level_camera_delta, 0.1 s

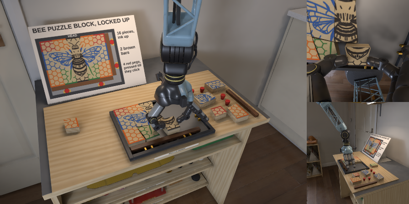R 66 541 573, 1 100 0, 91 -1 42, 43, tips 0 -35 158, 30 111 168, 0 30 160, -30 116 164. Camera 591, 1 62 79, 100 -1 0

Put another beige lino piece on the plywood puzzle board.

R495477498500500500485t500508496i500497501m500487495r500499500
